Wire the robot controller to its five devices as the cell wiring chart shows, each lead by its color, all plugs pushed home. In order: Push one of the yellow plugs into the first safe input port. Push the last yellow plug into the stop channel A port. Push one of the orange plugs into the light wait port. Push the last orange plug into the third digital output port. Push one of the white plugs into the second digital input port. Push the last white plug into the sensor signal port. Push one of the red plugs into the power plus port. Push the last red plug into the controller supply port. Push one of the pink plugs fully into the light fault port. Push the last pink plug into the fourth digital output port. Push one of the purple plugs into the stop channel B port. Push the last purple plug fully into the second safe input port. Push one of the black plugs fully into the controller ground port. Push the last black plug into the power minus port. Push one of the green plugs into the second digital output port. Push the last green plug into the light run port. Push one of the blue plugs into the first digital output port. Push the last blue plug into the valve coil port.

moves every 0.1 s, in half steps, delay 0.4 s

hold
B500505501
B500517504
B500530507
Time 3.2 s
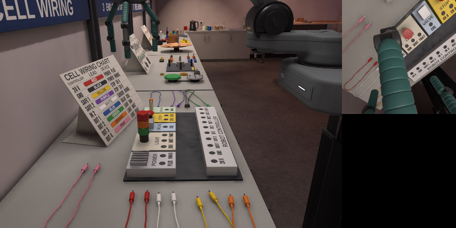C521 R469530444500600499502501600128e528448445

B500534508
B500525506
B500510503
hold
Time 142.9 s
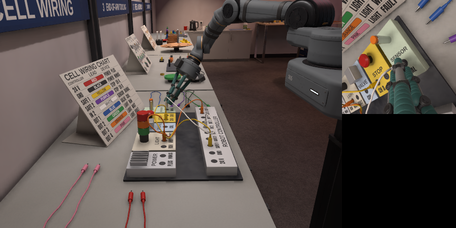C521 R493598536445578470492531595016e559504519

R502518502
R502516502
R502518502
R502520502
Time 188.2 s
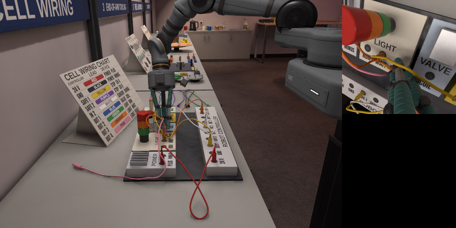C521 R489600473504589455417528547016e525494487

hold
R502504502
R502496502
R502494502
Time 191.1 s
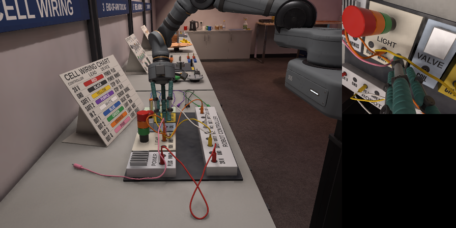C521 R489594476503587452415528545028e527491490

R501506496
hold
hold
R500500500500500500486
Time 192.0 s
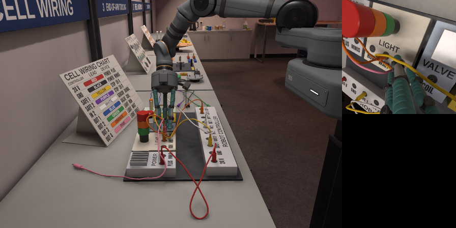C521 R489600472499584446415527544028e527497492

R500500500500500500492
R500500500500500500492
R500500500500500500492
hold
hold
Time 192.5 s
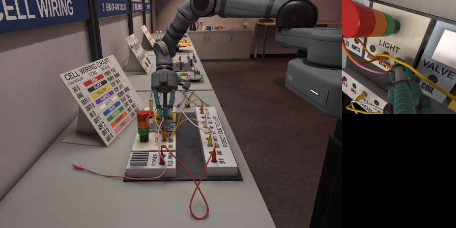C521 R489600472499584446415527544016e527497492

hold
R500500502506500501500
R500500502512500500500
R500498500516500499500
R500500502516500501500
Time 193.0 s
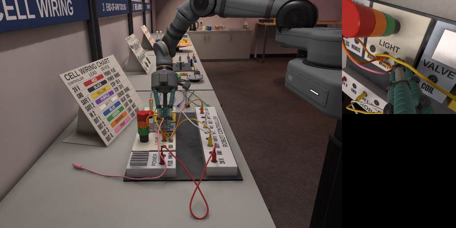C521 R489600472499584446415527544015e527497492

hold
R499506504502498500500
R499510504
R499514504
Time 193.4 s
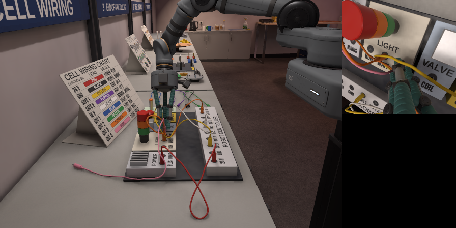C521 R489600471498589455415522547016e527491487

R501518504
R501518504
R499518504
hold
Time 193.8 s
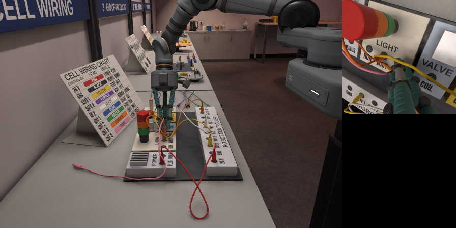C521 R489600472499589455414522547016e527491488

hold
R500502502
R500496502
hold
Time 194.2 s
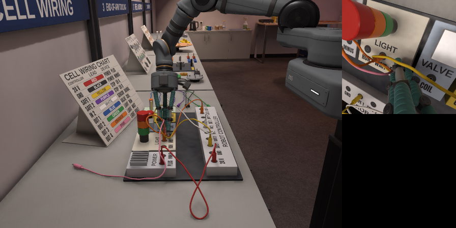C521 R489601472499589455414522547016e527493488

R499494504
hold
hold
R500494502500502500512
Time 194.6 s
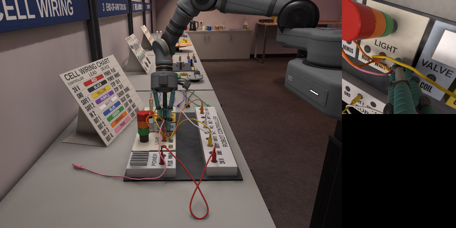C521 R489601472499590456414522547015e527492487

hold
R502496502
hold
hold
hold
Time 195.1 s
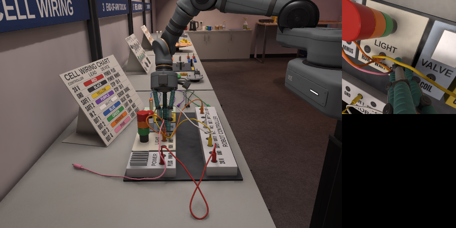C521 R489600472498590456415522547023e527491487

R500494502
R501482508
R500466514
R499452520
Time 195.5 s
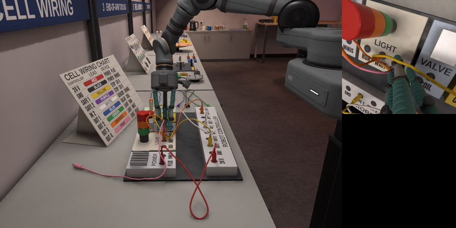C521 R489600472499590456415522547028e527491487

R495434515502498498500
R491414507507494497500
R479410491512488498500
R462422472518482501500
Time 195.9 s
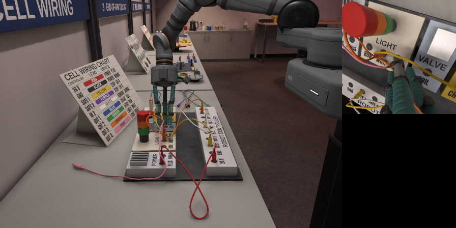C521 R489595475498590456415522547028e528488488

R448444455522476504500
R444466448524472504500e471484430
R442484446523472506500
R444492448523474508500
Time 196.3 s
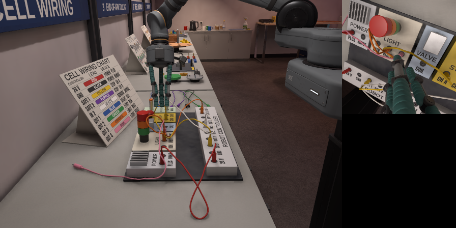C521 R486577475501593462412519544028e530477484

R444496448525474508500
R444496446525474510500
R442498446524476512500
R442498448526476514500
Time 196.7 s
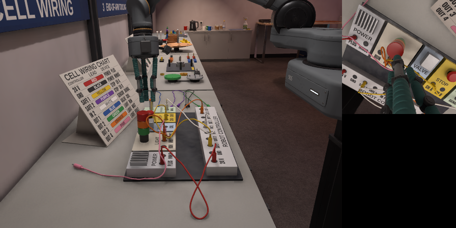C521 R474570464503598480404509527028e524472470

R442498448526476514500
R442496448524478516500
R442500448523478518500
R442502448523478520500
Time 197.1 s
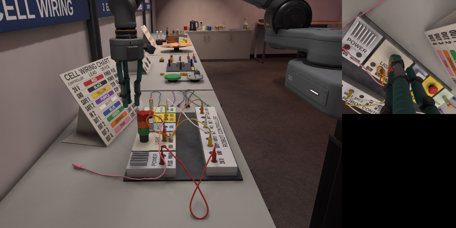C521 R462569452497600499400498509028e518471455

R445512449523478520500
R449528449523478518500
R457548453524476516500e492554448
R464564458524476516500e492564450
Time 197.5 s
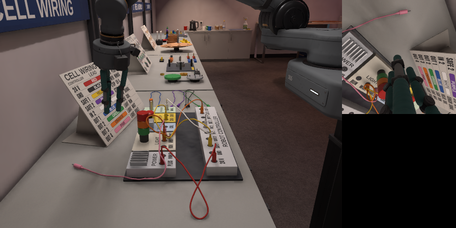C521 R449569441484597516402485490028e514473440

R475580470524478516500e497572457
R480590474522476516500e501586466
R484590483518480517500
R489582490511486518500
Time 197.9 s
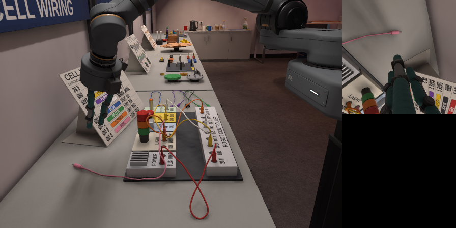C521 R438577430468590528407477470028e511480427

R495566495508490515500
R500546500504494511500
R502526500
hold
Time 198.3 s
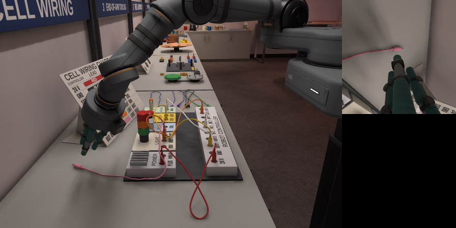C521 R434596425453581535416472453028e511498419

R500504502
hold
hold
hold
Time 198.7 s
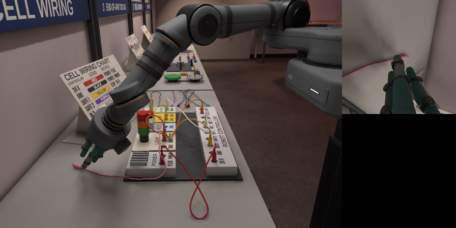C521 R433604424447577536420468449028e513510418

R495502503502500502500
R491506509503498507500
R481514515505496509500
R474518520506496511500
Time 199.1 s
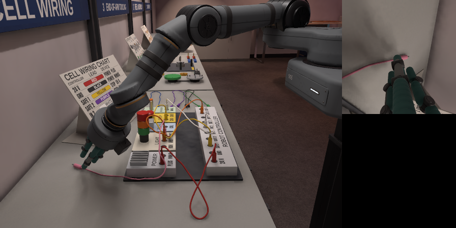C521 R433604424447577536420468449028e513510418

R468520523508494513500
R468522523508492513500
R474518520506494511500
R481512515505496509500
